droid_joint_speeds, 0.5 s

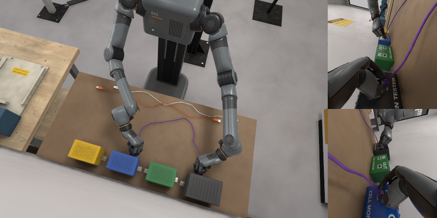R joints 48 15 -41 64 48 -24 -51, 768 46 60, 71 10 -69, 17 93 31, 1, tips 10 32 122, 24 55 123, 6 45 63, -14 43 56. L joints 37 40 -2 55 93 -57 -108, 751 387 61, 71 -3 -71, -25 92 -29, 1, tips 12 -33 122, 24 -57 124, 6 -45 64, -14 -43 57. Torso joints 675. Base. Camera 882 188 1085, -36 -7 -93, -31 95 5

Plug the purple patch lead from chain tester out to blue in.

[-0.05, 0.02, 0.02, 0.09, -0.06, -0.03, 0.04, 0.98, -0.022, -0.076, 0.034, 0.006, 0.065, 0.039, 0.000, 0.000, 0.000, 0.000, 0.000, 0.000, -0.08, 0.02, 0.01, 0.13, -0.01, 0.01, 0.07, 0.99, -0.018, 0.071, 0.033, 0.006, -0.064, 0.038, 0.000, 0.000, 0.000, 0.000, 0.000, 0.000, 0.000, 0.000, 0.000, 0.002]
